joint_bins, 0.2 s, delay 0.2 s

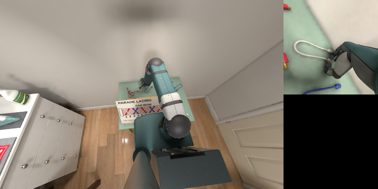R joints -8 80 87 -24 -12, 627 84 -3, 4 -12 -99, 95 30 0, 4, tips 18 32 106, 18 58 108, 6 43 74. Torso joints 833. Base. Head -6 63. Camera 3 167 965, 45 -4 -89, -10 -100 0

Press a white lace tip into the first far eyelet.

128 128 128 128 128 0 128 129 127 128 128 127 128 128 126 128 128 128 128 128 128
